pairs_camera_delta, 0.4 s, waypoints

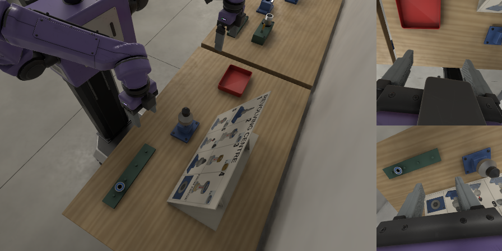R -134 -32 671, -3 52 85, 62 -66 42, 58. L 141 -320 824, -3 52 85, -60 68 -43, 94. Base. Camera 809, 3 -52 -85

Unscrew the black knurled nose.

R: position x=+108 y=-55 z=+96 rotation rx=-0.5 ry=+6.0 rz=+9.2 grip=-10 | L: position x=+1 y=+0 z=+1 rotation rx=+0.0 ry=-0.1 rz=+0.0 | base forward=+0 left=+0 turn_left=+0.0
